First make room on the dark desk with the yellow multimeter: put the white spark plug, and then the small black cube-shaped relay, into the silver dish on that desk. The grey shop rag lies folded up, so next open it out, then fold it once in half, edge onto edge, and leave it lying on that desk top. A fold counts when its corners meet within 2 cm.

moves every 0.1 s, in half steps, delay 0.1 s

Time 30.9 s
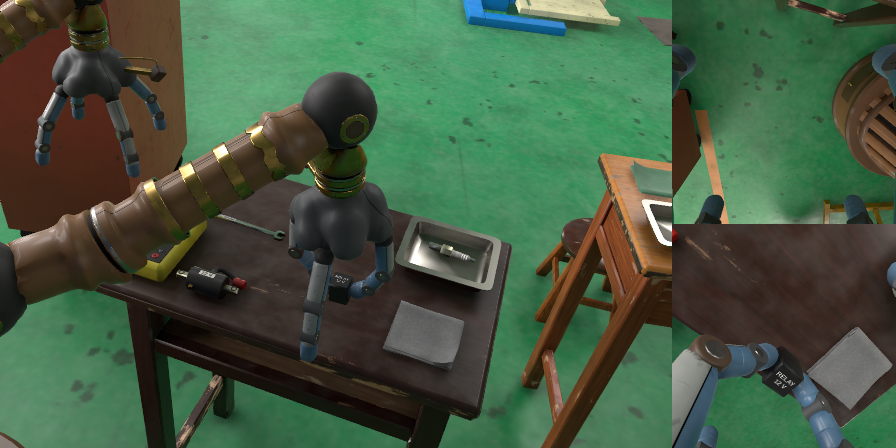C539 R519654411511599508593492465023t500479678i620500675m500521678r383500676e422618366 L410662499499600500565501424196t500610679i610500679m500390679r390500679e332626438

R583494561
R581496559
R583496558
R581498559
R580500557
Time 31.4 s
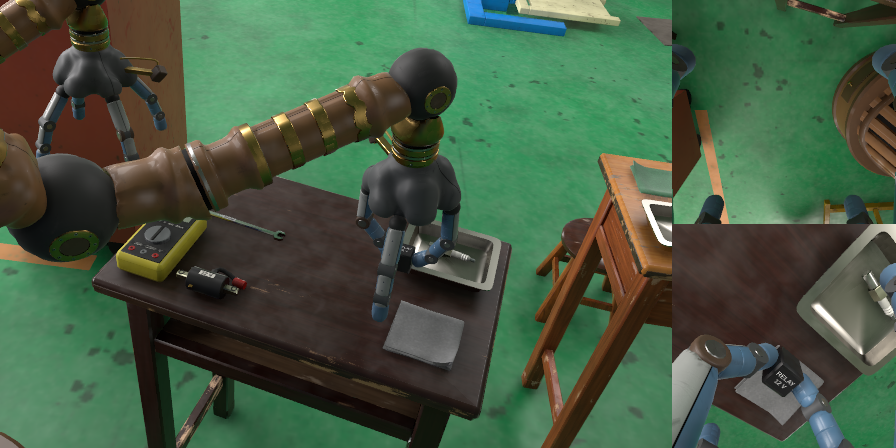C539 R543653428510599507593493465023t500479678i616500677m500521678r384500677e442601380 L410662499499600500565501424196t500610679i610500679m500390679r390500679e332626438

R575500554
R569498549
R554512539
R537540530
R519556516
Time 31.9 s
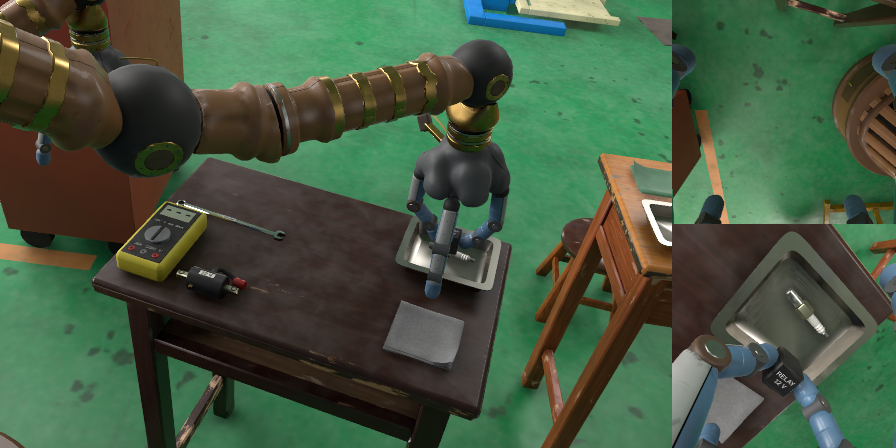C539 R560656440510599507593493465023t500479678i616500677m500521678r384500677e458583387 L410662499499600500565501424196t500610679i610500679m500390679r390500679e332626438

R505550506
R497538500
R496530498
R496522498
hold
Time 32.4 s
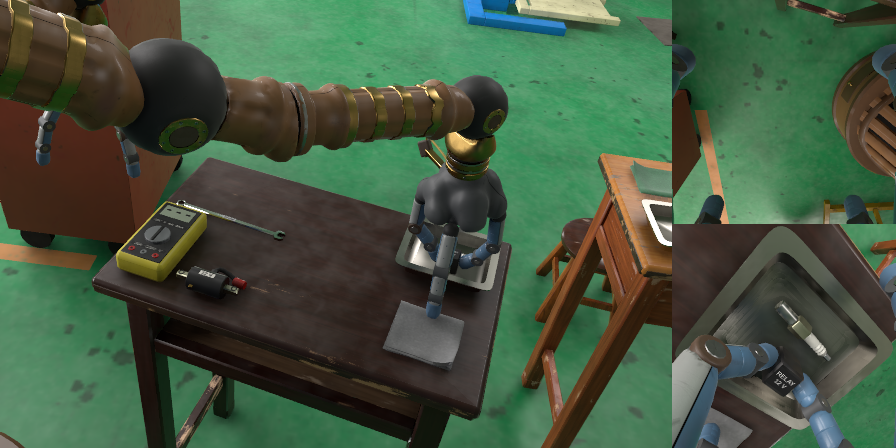C539 R562668441511599507593492465023t500479678i616500677m500521678r384500677e464575386 L410662499499600500565501424196t500610679i610500679m500390679r390500679e332626438

hold
R493496498
hold
hold
Rt500509495
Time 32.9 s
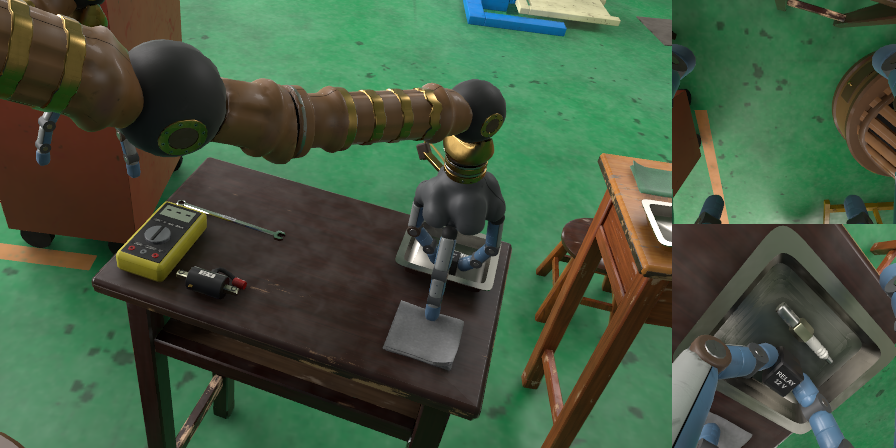C539 R562669441511599508593492465023t500479678i616500677m500521678r384500677e464576386 L410662499499600500565501424196t500610679i610500679m500390679r390500679e332626438

Rt500504497i509500495m500493496r491500496
Rt500496499i522500487m500503499r483500491
Rt500491501m500509501r479500487
Rt500491501i516500489m500510501r484500489
Ri513500490m500509501r486500489
Rt500498500m500504500r489500492
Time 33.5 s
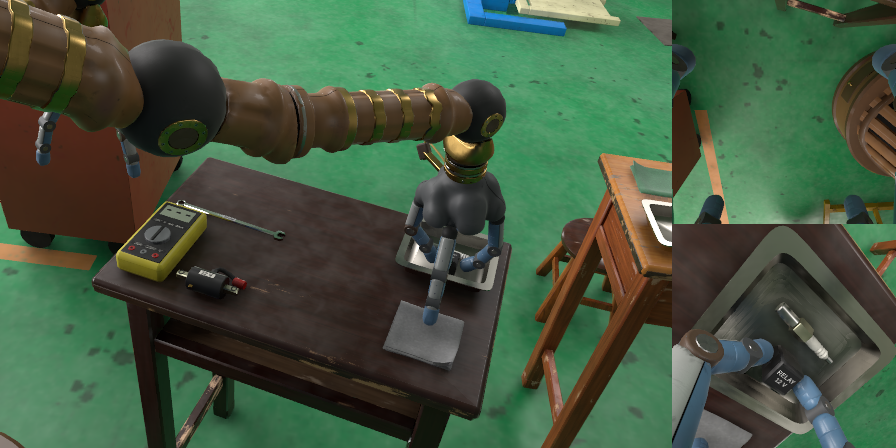C539 R562669441511599508593492465037t500471679i636500665m500527678r365500666e464576386 L410662499499600500565501424196t500610679i610500679m500390679r390500679e332626438

Rm500501500
hold
hold
R496492498
R496476498
